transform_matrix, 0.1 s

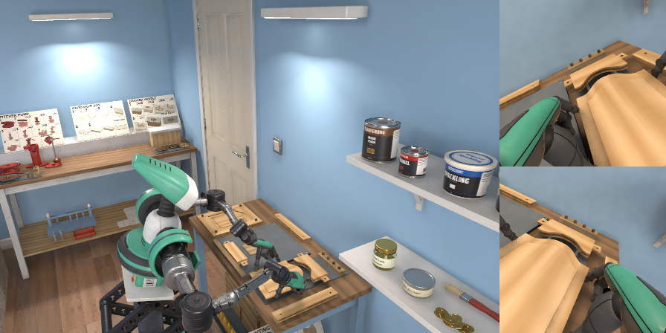R 505 -338 39, -2 26 -97, 100 6 0, 68, tips 15 -12 123, 16 99 126, 6 43 75, -10 40 66, -21 39 60. L 492 -151 42, 2 -26 -97, -100 -9 1, 72, tips 15 12 123, 15 -107 123, 6 -44 74, -10 -40 66, -22 -39 59. Base. Camera -81 -1442 1089, 33 86 -38, 93 -37 -2
right matrix: -0.061 0.998 -0.016 0.505 0.964 0.063 0.258 -0.338 0.259 0.000 -0.966 0.039; gripper: 0.068; thumb: 0.015 -0.012 0.123; index: 0.016 0.099 0.126; middle: 0.006 0.043 0.075; ring: -0.010 0.040 0.066; little: -0.021 0.039 0.060
left matrix: 0.084 -0.996 0.017 0.492 -0.963 -0.085 -0.255 -0.151 0.256 0.005 -0.967 0.042; gripper: 0.072; thumb: 0.015 0.012 0.123; index: 0.015 -0.107 0.123; middle: 0.006 -0.044 0.074; ring: -0.010 -0.040 0.066; little: -0.022 -0.039 0.059
base: 0.000 0.000 0.000

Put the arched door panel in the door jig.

right matrix: -0.072 0.997 -0.016 0.505 0.963 0.073 0.260 -0.335 0.260 0.004 -0.965 0.033; gripper: 0.067; index: 0.019 0.097 0.125; middle: 0.006 0.043 0.074; little: -0.021 0.039 0.059
left matrix: 0.070 -0.997 0.016 0.492 -0.963 -0.072 -0.259 -0.153 0.259 0.003 -0.966 0.036; thumb: 0.016 0.012 0.123; index: 0.020 -0.111 0.122; ring: -0.010 -0.041 0.066; little: -0.021 -0.039 0.059
